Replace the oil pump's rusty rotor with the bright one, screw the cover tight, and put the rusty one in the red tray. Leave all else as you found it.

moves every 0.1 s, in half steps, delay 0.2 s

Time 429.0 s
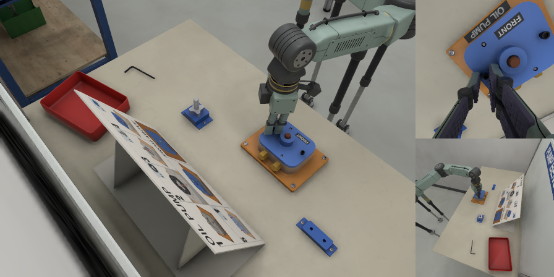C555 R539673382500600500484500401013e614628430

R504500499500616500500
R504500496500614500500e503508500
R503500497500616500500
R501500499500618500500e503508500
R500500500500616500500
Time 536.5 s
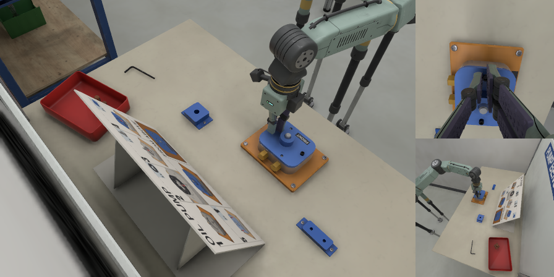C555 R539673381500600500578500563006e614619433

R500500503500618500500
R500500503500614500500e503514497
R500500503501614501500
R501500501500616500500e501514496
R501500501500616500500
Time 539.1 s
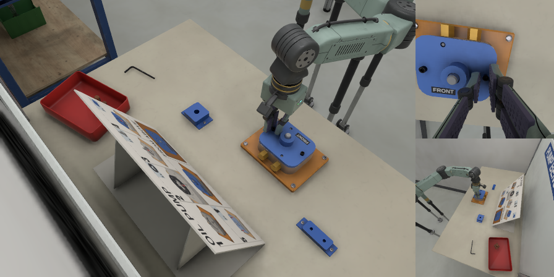C555 R540673382500600500422500563013e614634429

R499500501500386500500
R500500503500384500500e503490503
R499500501501382501500
R497500503500386500500e499490501
R493500504500384500500
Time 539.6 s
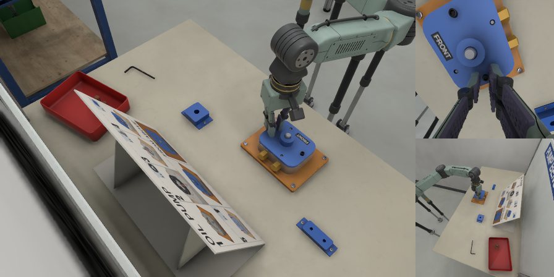C555 R540673382500600500407500462013e614632429

R494500503500386500500e496486501
R497500500500384500500
R500500497500384500500e500488503
R503500497500384500500
R504500499500386500500e504486504
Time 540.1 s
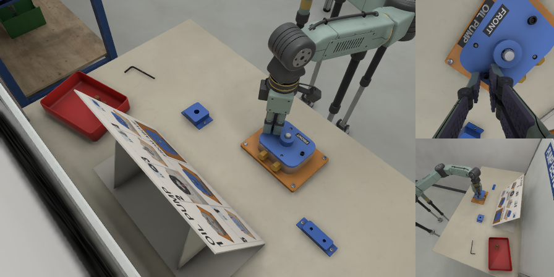C555 R539673382500600500491500400013e614629430

R503500500500386500500
R501500501500382500500e503484506
R500500503501384501500
R500498503500386500500e503484506
R499500501500384500500
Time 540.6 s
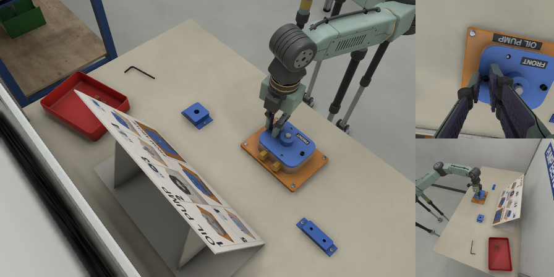C555 R540673382500600500590500455013e614625431

R497500500500384500500e499484504
R497500497500384500500
R499500496500384500500e497482506
R503500494500386500500
R504500496500384500500e499478507
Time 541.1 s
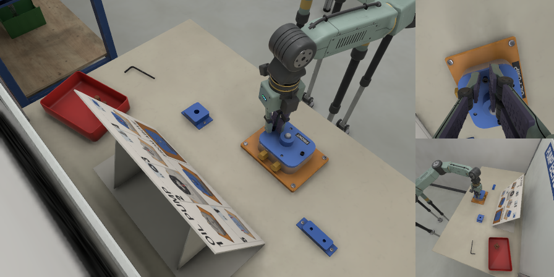C555 R539673382500600500587500549013e614621432

R503500497500390500494
R501498499500434500500
R500500500500478500500
hold
hold
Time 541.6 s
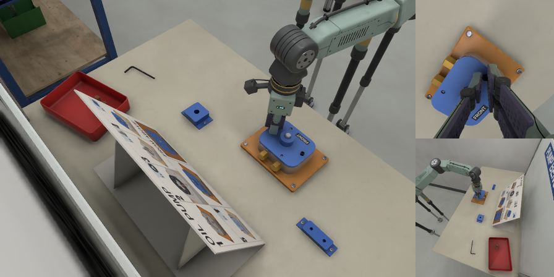C555 R540673381500600500520500598006e613617433

hold
R500500500500548500500e501504499
R499502501500598500500
R499502501500616500500e503520494
R499500501500614500500
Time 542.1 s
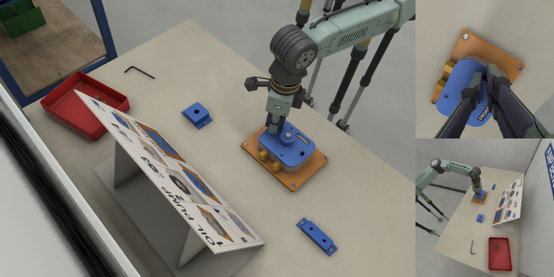C555 R540673381500600500554500584006e614619433

R499500501500618500500e501516496
R499500501500614500500
R500502503500614500500e501516496
R500502503500614500500
R501500501500616500500e501514496
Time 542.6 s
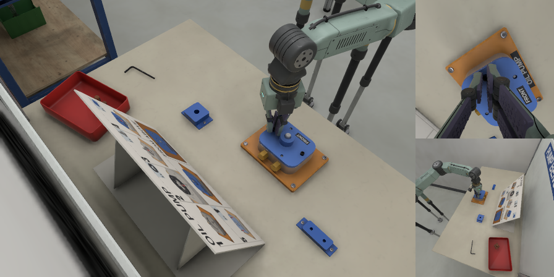C555 R539673382500600500600500492006e614623431

R501500501500616500500
R501500501500616500500e499510496
R501500501501614499500
R501502501501616499500e501512499
R501502501500616500500
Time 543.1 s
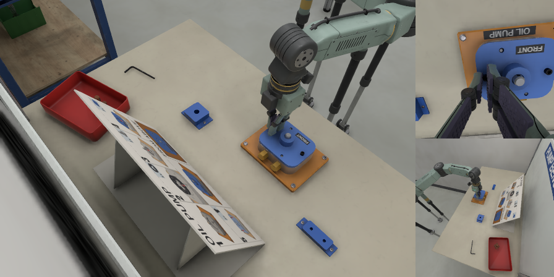C555 R540673382500600500539500408006e614627430

R503502500500616500500e500510497
R503502500500618500500
R503502500500616500500e500510497
R501502499500616500500
R501502499500614500500e497506497
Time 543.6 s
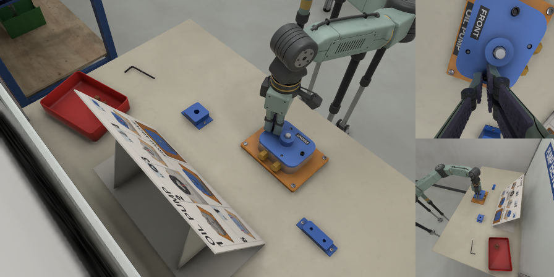C555 R540673382500600500436500423006e615630430

R501502499501614499500
R501502499501614499500e499510499
R501502499500616500500
R500502500500616500500e499504499
R499502499500610500507
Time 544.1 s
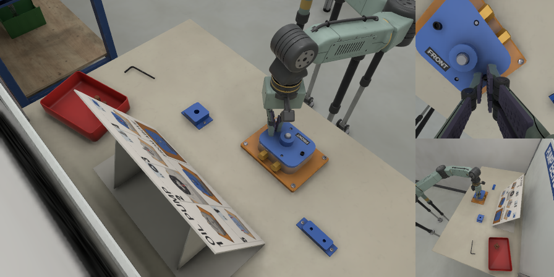C555 R540673382500600500402500520006e614633429

R500502500500568500500
R500500500500524500500
hold
hold
hold
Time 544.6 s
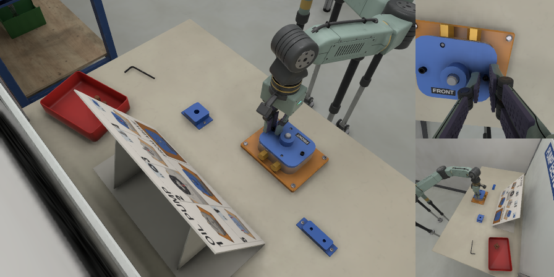C555 R540673382500600500426500567013e614634429

R500500500500452500500e501494501
R500500500500404500500
R501500501500386500500e501492501
R500500503500382500500
R499500501500384500500e503490503
R499500501500384500500
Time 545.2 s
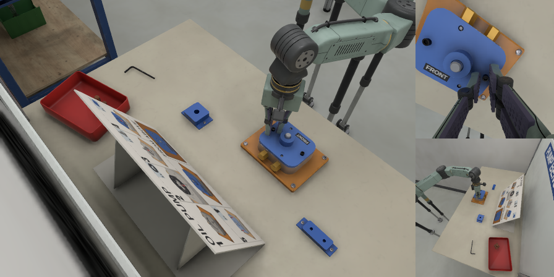C555 R540673382500600500400500505013e614632429

R497500503500386500500e499490501
R494502503500386500500
R496500501500384500500e500490503
R497500500500384500500
R500498497500382500500e501486504
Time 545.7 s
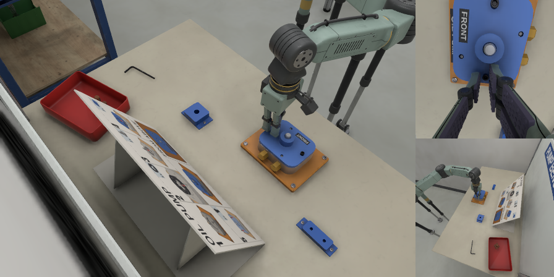C555 R539673382500600500449500414013e614630430

R500500497500386500500
R503500500500384500500e504486504
R503500500500386500500
R503500500500386500500e506484506
R500500503500384500500
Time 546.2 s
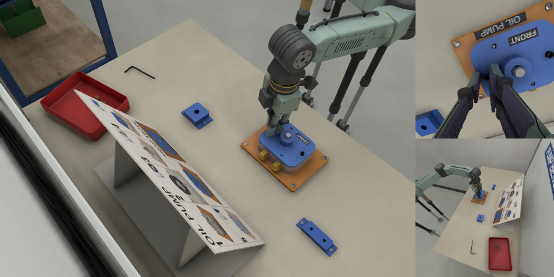C555 R539673382500600500544500410013e614627430

R500498503500384500500e503484506
R499500501500384500500
R497500500500384500500e499484504
R499500499500386500500
R500500497500382500500e497480506
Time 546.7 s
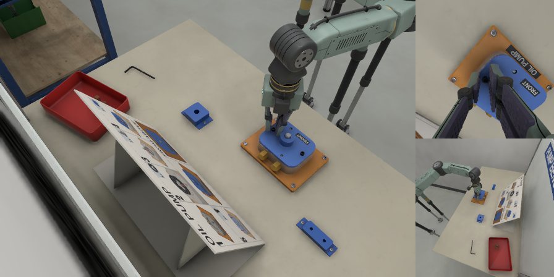C555 R539673382500600500600500507013e614623432

R503500494500386500500
R503500494500384500500e499480507
R501500496500392500494
R500498500500434500500
R500500500500476500500
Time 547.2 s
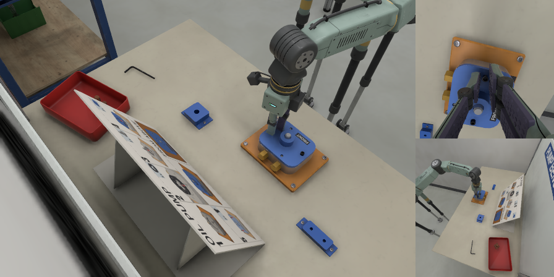C555 R540673381500600500548500588013e614619433

hold
hold
hold
R500502500500550500500e501504499
R499502501500598500500
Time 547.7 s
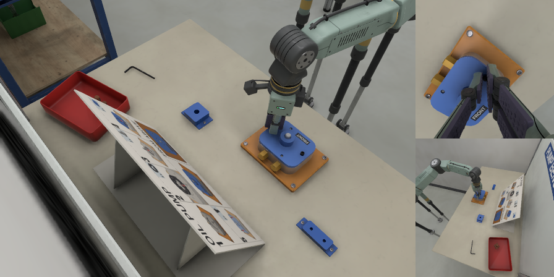C555 R540673381500600500520500598006e613618433

R499502501500614500500e503518494
R499502501500614500500
R499502501500616500500e501516496
R499502501500616500500
R500502503500616500500e500516494
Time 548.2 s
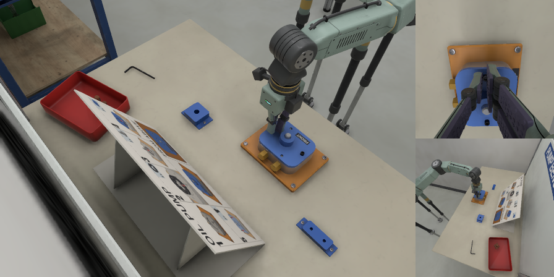C555 R539673382500600500584500554006e614621432

R500502503500616500500
R501502501500614500500e501516496
R501502501501616501500
R501502501500614500500e501516496
R501502501500616500500e499510496
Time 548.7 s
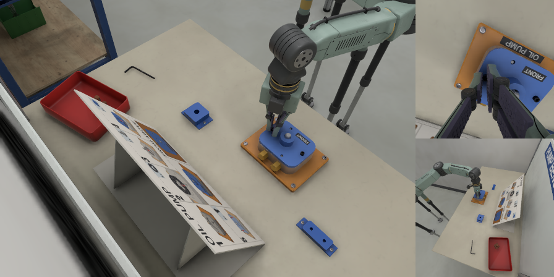C555 R539673382500600500586500450006e614625431

R501502501500616500500
R501502501500614500500e500512497
R501502501500614500500
R503502500501614499500e499506499
R503502500501618499500
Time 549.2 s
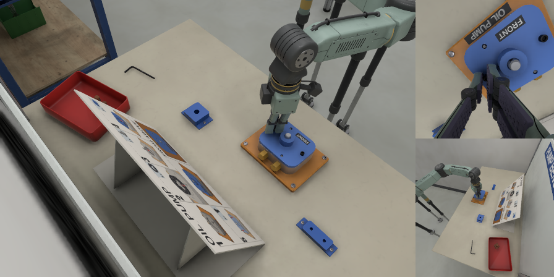C555 R540673382500600500486500401006e615630430

R501502499500614500500e501510499
R501502499500616500500
R501502499500614500500e497508497
R501502499500616500500
R501502499500614500500e497508497
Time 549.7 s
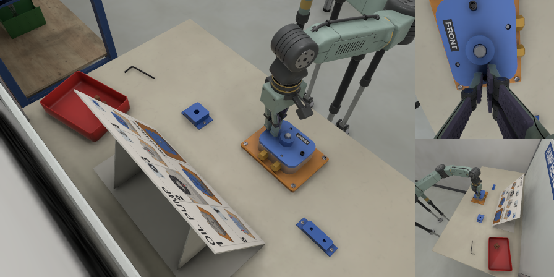C555 R540673382500600500405500468006e614632429

R500502500500616500500
R500502500500606500507e499504499
R500500500500566500500
R500502500500526500500
hold
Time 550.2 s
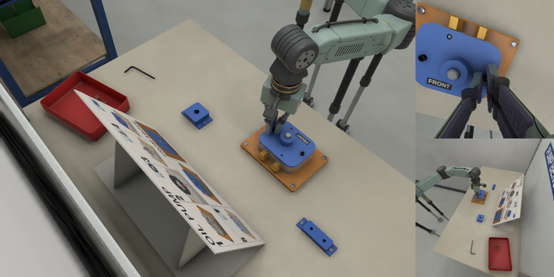C555 R540673381500600500422500563008e614634429

hold
hold
R500498500500450500500
R500498500500402500500e503490503
R500500503500388500500
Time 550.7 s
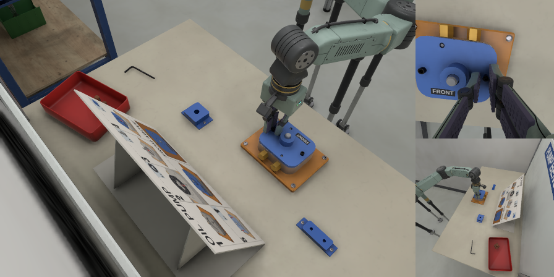C555 R540673382500600500416500555013e614634429

R500500503500384500500e501492501
R499500501500386500500
R499500501500384500500e499488501
R497500503500382500500
R496500504500382500500e499490501
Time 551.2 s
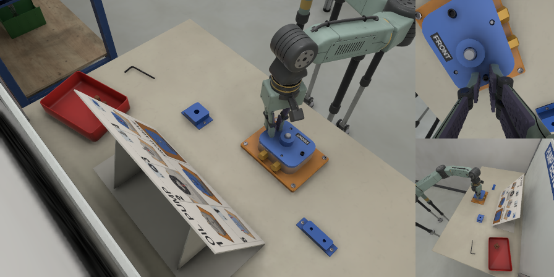C555 R540673382500600500412500453013e614631430

R494500503500386500500
R496500499500384500500e496488501
R500500497500384500500
R503500497500384500500e504490504
R504500499500384500500
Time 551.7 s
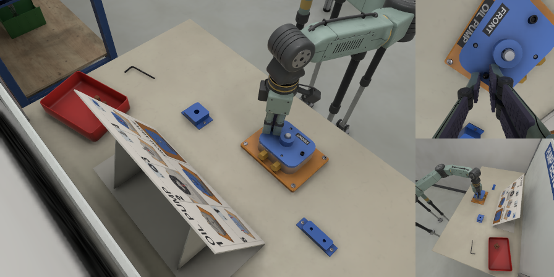C555 R539673382501600500502500400013e614629430

R503500500500384500500e506484506
R501500501499384501500
R500500503500382500500e501484504
R500500503500384500500
R499498501500386500500e499482504
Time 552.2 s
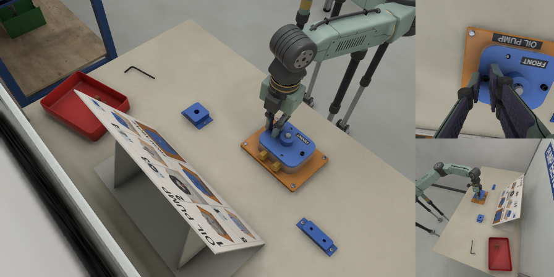C555 R540673382500600500590500455013e615625431

R497500500500384500500
R497500497500384500500e496482504
R499500496500386500500
R503498494500384500500e500484506
R504500496499384501500
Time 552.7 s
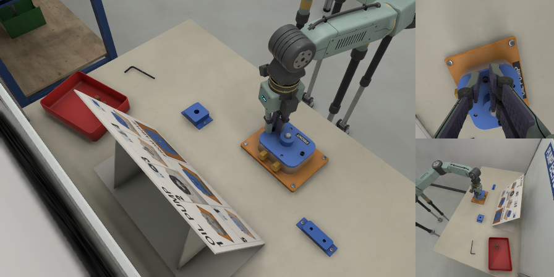C555 R539673382500600500581500559013e614621432

R503500497499392501487e501480507
R501500499500434500500
R500498500500476500500
R500500500500496500500
hold
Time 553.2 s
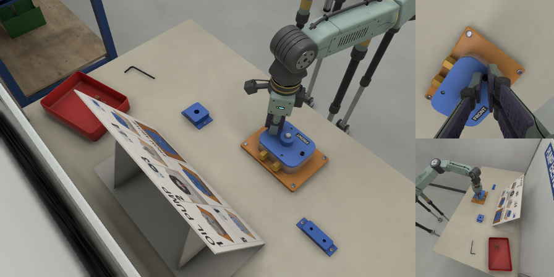C555 R540673381500600500521500598006e614617433

hold
hold
hold
R500500500500546500500
R499500501500592500500e500516494
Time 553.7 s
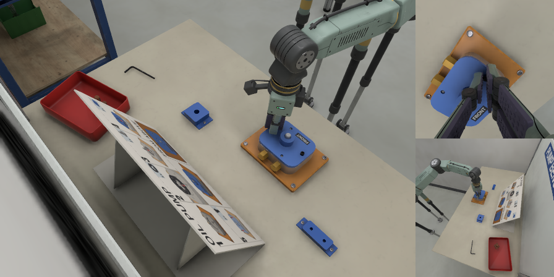C555 R540673381500600500520500598005e614617433

R499500501500608500500
R499500501500604500500e500514494
R499500501500580500500
R500500500500554500500
R500500500500538500500
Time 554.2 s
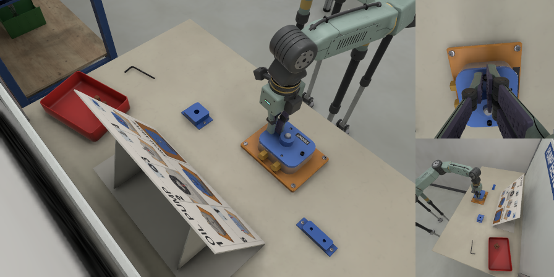C555 R539673382500600500588500548004e614622432

R500500500500536500500
R500500500500536500500e501500501
R500500500500542500500
R501500501500566500500
R500500503500592500500e503512497
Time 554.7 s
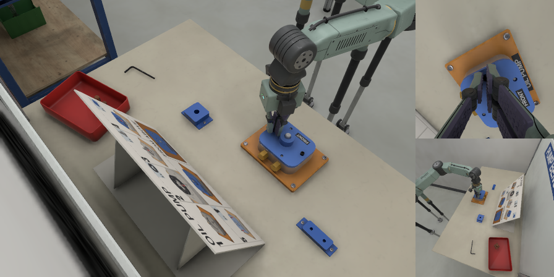C555 R539673382500600500599500512004e614623431

R501500501500606500500
R501500501500608500500e504514499
R501500501500612500500
R501500501500610500500e500510497
R501500501500610500500
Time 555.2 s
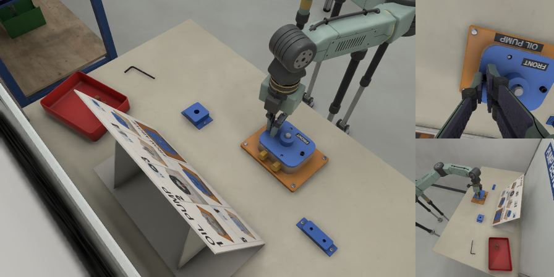C555 R539673382500600500567500426004e614627430

R501500501500608500500e500510497
R503500500500610500500
R503500500500610500500e500508497
R503500500500608500500
R501500499500610500500e497508497
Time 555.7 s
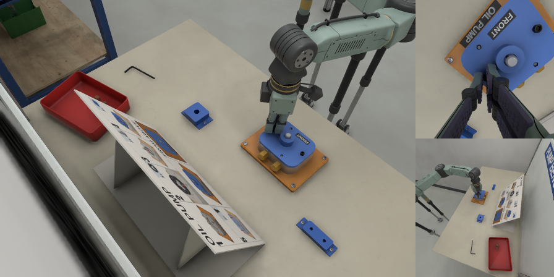C555 R540673382500600500471500404004e615630430

R501500499501610499500
R501500499500610500500e499506499
R501500499500608500500
R501500499500610500500e499506499
R500500500500608500500
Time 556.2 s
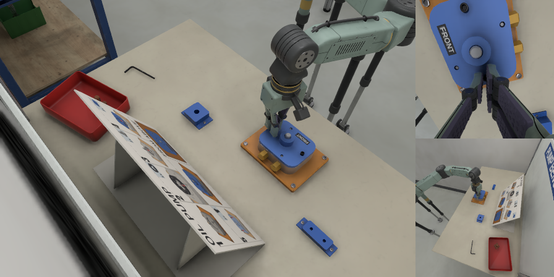C555 R540673382500600500405500468004e614632429

R499500499500604500500e500504500
R500500500500576500500
R500500500500542500500
R500500500500522500500
R500500500500512500500
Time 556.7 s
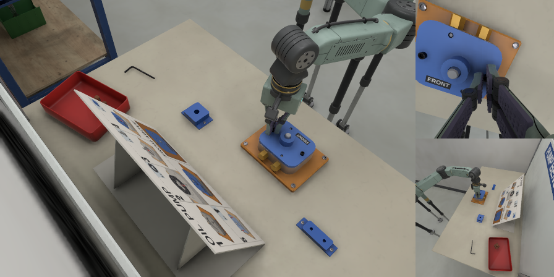C555 R540673382500600500415500552004e614634429

R500500500500508500500
R500500500500508500500
R500500500500510500500
R500500500500510500500
R500500500500508500500
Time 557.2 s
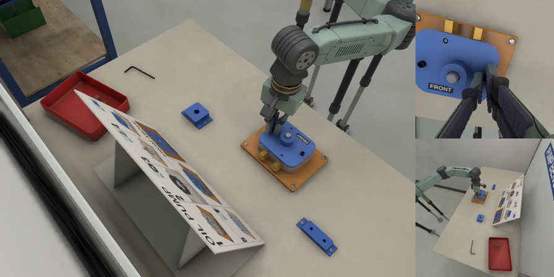C555 R540673381500600500420500560004e614634429

R500500500500498500500
hold
hold
hold
hold
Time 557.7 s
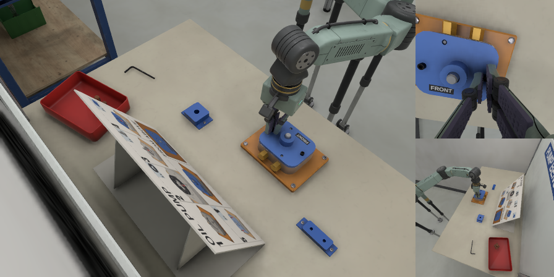C555 R540673381499600500421500561004e614635429

R500500500500498500510
R500500500500500500507
R500500500500500500500
hold
R500496500
R500486500e496480501
R499474501e496466504
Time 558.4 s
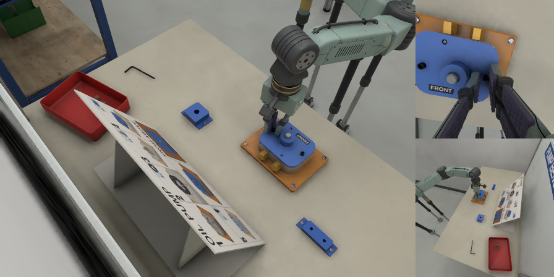C555 R540673381499600500420500561013e614635429

R497462503497496500500e499462507
R490458507494482503500e503466509
R474458517489458511500e511472509
R459460527483434520500e518476510
R447464535481420527500e523478512
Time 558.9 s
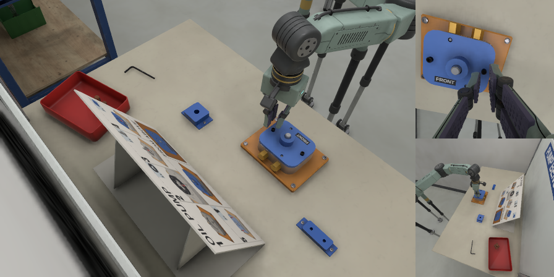C555 R538665383498600497415500552013e615626431

R440466539483410534500e520478511
R439470540487406538500e513480510
R439474540495408541500e503484506
R440478542504410544500e494486503
R439484543508410545500e487486501
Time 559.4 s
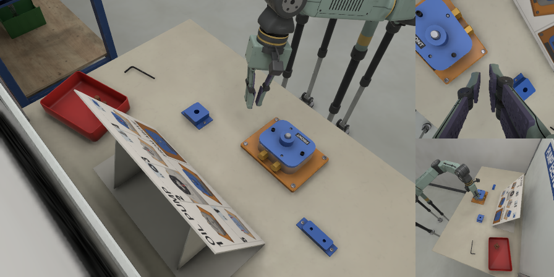C555 R525656392483595475403479486013e618621433

R437488545514410545500e479490498
R436492546521410547500e470492495
R437498545526412547500e466496494
R435502545531410548500e459500493
R436506546536410546500e453502493
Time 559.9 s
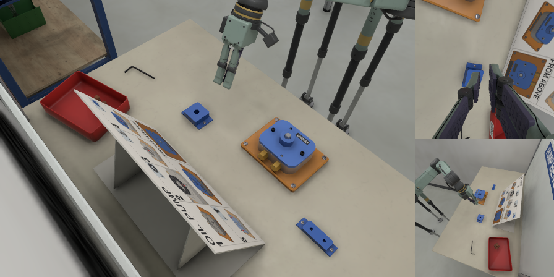C555 R506652405471588463470455416013e611617433

R436508546541410544500e449502494
R437510545541412539500e443502494
R436514546544410536500e436504495
R437520548546410530500e431504498
R439524546545412523500e426504502
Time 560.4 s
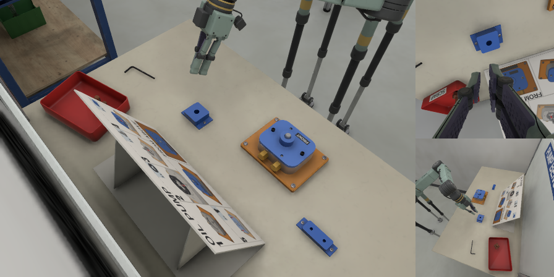C555 R489654417466588467558492419013e596617431

R439526546545410517500e418508505
R442530543542410512500e419508509
R443534545542410506500e414508515
R443536545540410500500e406510522
R443540545537408492500e398516530
